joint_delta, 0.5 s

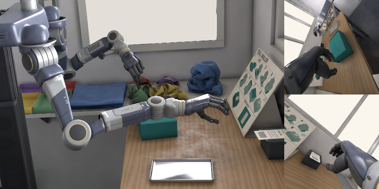R joints 48 40 -69 77 -39 -24 75, 706 -273 170, 76 -9 -64, 64 -7 77, 36, tips 15 21 124, 21 72 125, 4 72 125, -12 73 121, -28 75 109. L joints 82 43 -69 106 83 -82 -75, 440 243 160, 39 -8 -92, -16 98 -15, 31, tips 15 -24 124, 23 -70 125, 6 -70 125, -10 -40 66, -21 -39 60. Torso joints 619. Base. Camera 340 -1722 810, 6 94 -34, 99 -8 -6

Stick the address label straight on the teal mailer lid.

R491503505488497503506501t500500500i500500500m500500500r500500500l500500500 L492503501491500503499501t500500500i500499500m500500499r500500500l500500500 B524495506
